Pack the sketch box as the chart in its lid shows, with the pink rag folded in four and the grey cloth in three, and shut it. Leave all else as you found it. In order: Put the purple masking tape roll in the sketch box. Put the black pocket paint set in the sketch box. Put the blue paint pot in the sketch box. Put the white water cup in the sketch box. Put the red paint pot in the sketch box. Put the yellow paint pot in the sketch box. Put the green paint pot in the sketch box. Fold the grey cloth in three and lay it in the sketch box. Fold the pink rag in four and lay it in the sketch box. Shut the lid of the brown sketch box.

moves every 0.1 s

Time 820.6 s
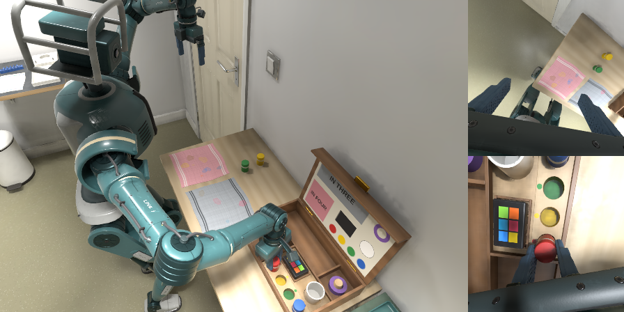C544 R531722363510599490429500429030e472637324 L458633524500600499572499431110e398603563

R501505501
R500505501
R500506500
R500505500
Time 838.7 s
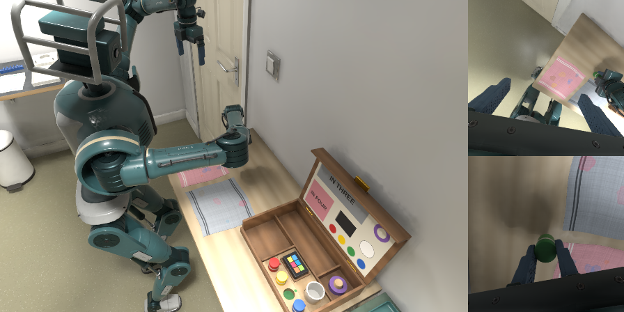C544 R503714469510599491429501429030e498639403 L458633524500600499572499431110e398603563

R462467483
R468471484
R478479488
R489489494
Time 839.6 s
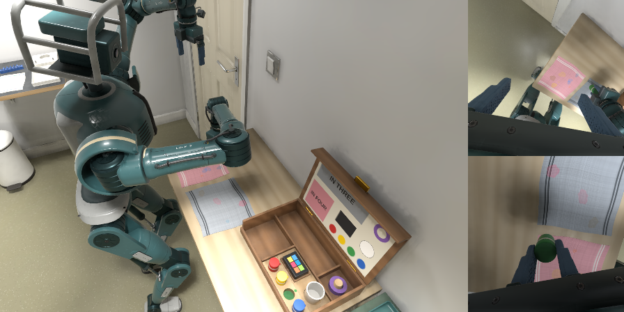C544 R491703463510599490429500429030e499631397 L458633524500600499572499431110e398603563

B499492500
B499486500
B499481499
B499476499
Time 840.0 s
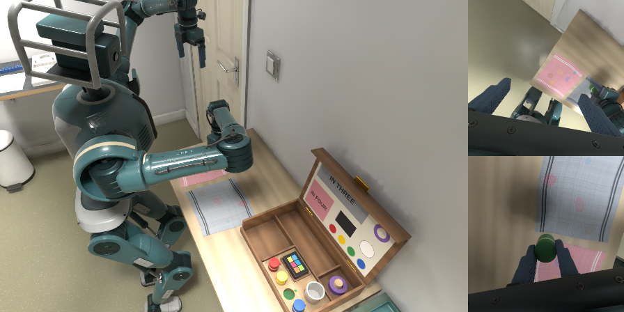C544 R493703457510599490429500430030e500631391 L459633518500600499572499431110e400603558

B498471499
B498468500
B498466500
B498464499
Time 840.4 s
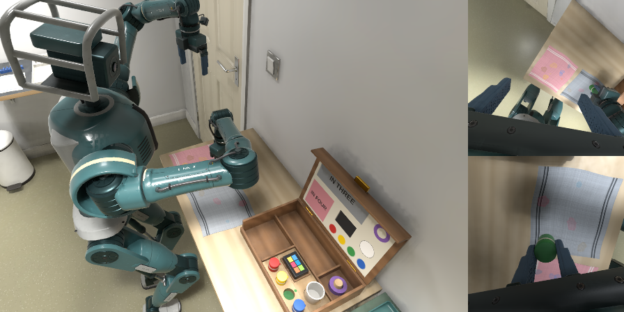C544 R496703443510599490429500430030e503631378 L462633504500600499572499431110e403603545

B497463499
B497463499
B497465499
B498467499
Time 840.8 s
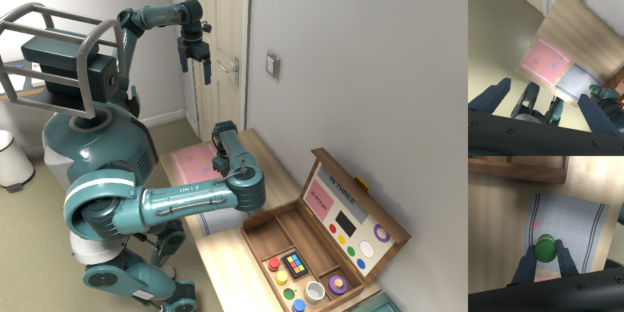C544 R499703427510599490429500430030e506631362 L466633488500600499572499431110e406603529

B498470500
B499474500
B499479499
B499484499
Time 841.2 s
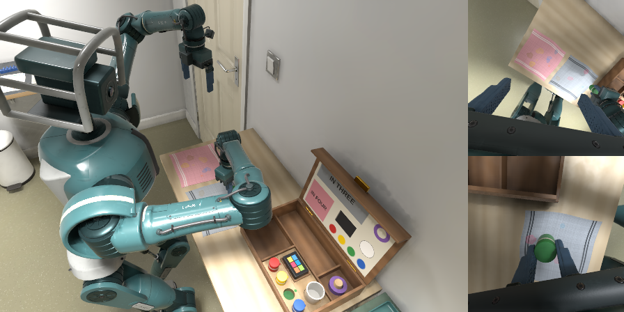C544 R501703417509599490429500430030e508631351 L468633478500600499572499431110e409603518

B499489500
B499494500
hold
hold
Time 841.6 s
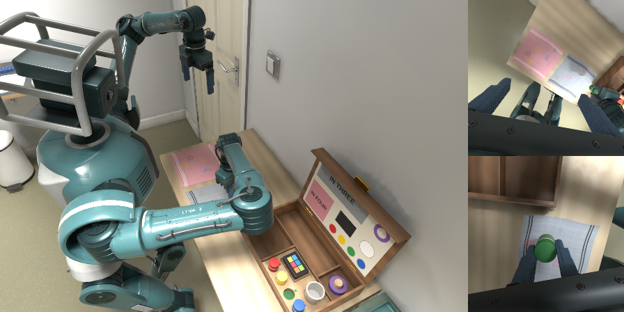C544 R502703415510599490429500430030e509631348 L469633476500600499572499431110e410603515

R501492498
R504484492
R512480480
R519482467
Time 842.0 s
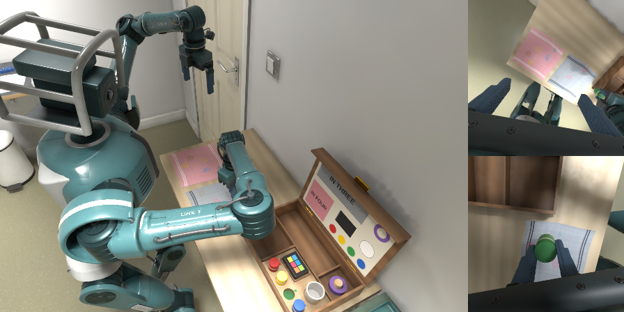C544 R505697409510599491429500430030e509628343 L469633476500600499572499431110e410603515

R523485457
R524488453
R525491451
R525493450
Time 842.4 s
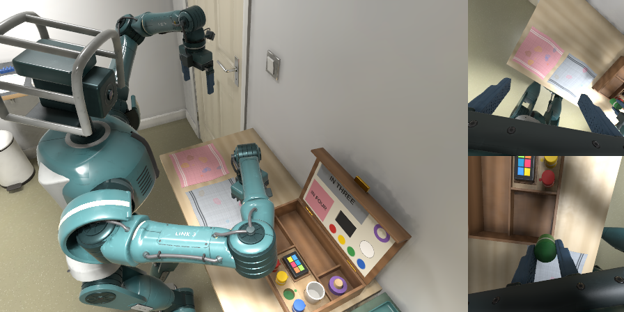C544 R515692389510599491429500430030e508626322 L469633476500600499572499431110e410603515

R526495450
R526497452499499500500e485498457
R526500453
R526503453
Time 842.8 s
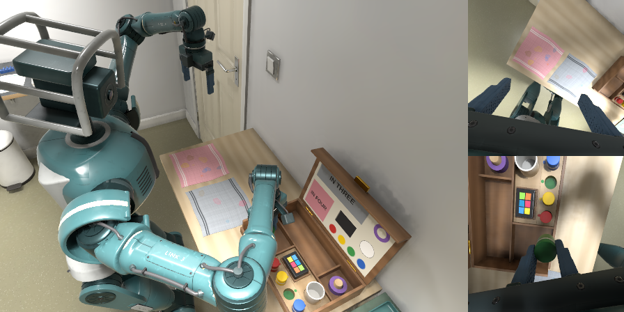C544 R527691368509599490429500429030e502626303 L469633476500600499572499431110e410603515

R526508453
R525513454
R523523458
R520533463
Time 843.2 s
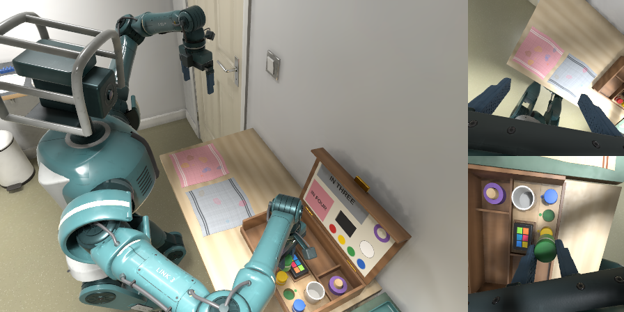C544 R537699349509599490429500429030e495630291 L469633476500600499572499431110e410603515

R515542473
R510545483e500513499
R505540491
R502530496
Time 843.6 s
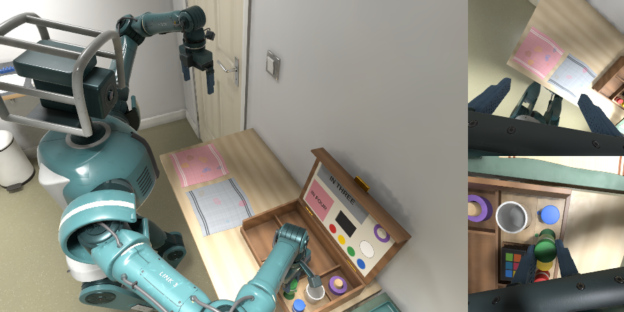C544 R541716343509599490429499429030e494636289 L469633476500600499572499431110e410603515

R500517499
R500506500
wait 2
R500500500
R501501499
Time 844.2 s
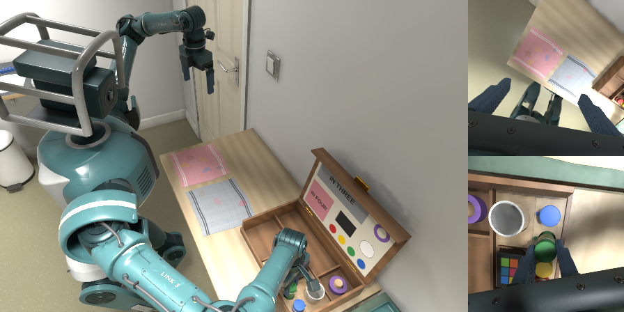C544 R541719342510599490429500429030e495638290 L469633476500600499572499431110e410603515

R501502498
R501504499
R500505500
R499505501
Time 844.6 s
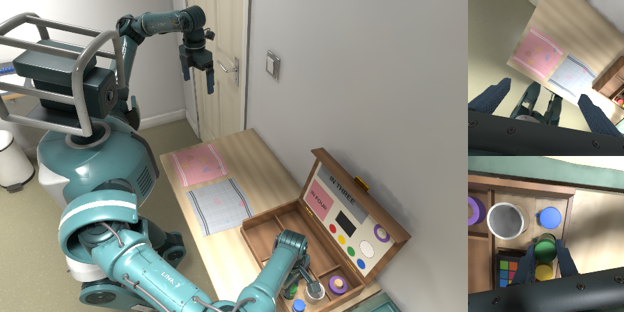C544 R541721342510599490429500429030e495639290 L469633476500600499572499431110e410603515

R499505501
R500505501
R501505501
R500505500
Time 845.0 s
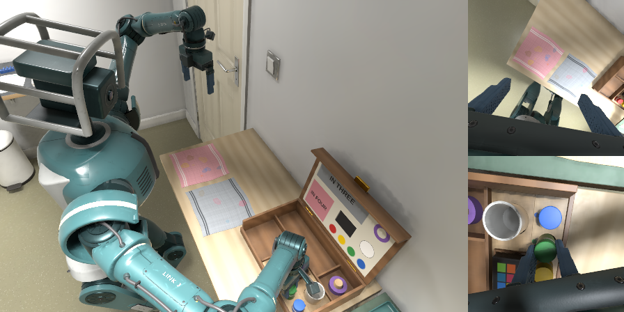C544 R541723342509599490429499429030e495640290 L469633476500600499572499431110e410603515

R500505500
R500506501
R500505501
hold
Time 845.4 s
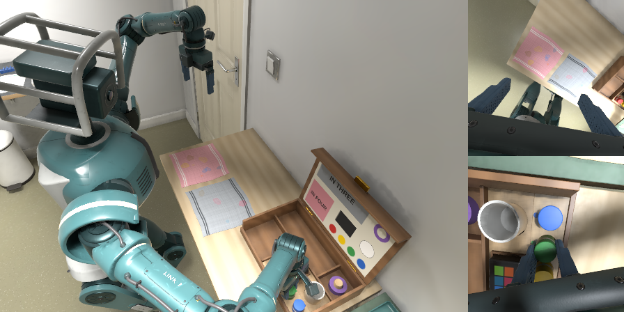C544 R541725342510599490429500429030e495641291 L468633476500600499572499431110e410603515

R500500500
hold
hold
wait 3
R500500500500500500514
